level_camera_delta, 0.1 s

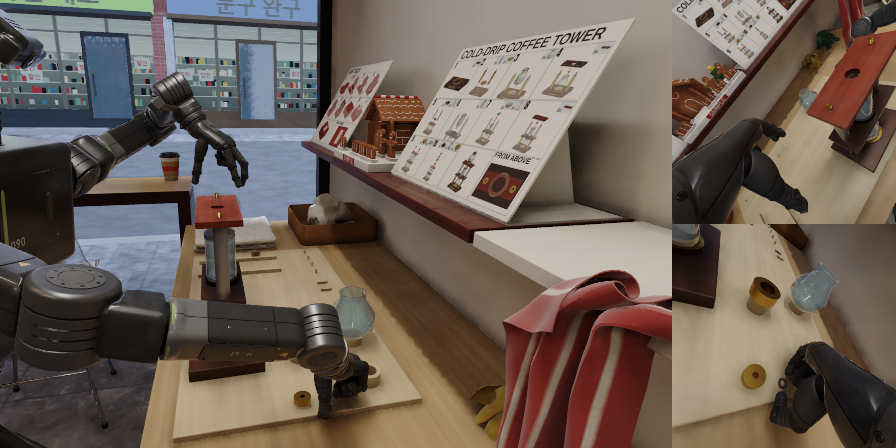R 4 514 660, 0 100 0, 35 0 94, 15, tips 17 26 106, 17 68 107, 6 43 74, -10 41 66, -21 39 59. L -270 190 1027, 0 100 0, -98 0 18, 95, tips 15 8 124, 23 -101 126, 6 -102 125, -10 -40 66, -22 -39 59. Base. Camera 1281, 1 27 96, 100 -2 0

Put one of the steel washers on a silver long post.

R499503499500500500498t500503500i500498501m500500500r500500500l500500500 L500500500500500500501t500500500i500498499m500500500r500500500l500500500 B500500500
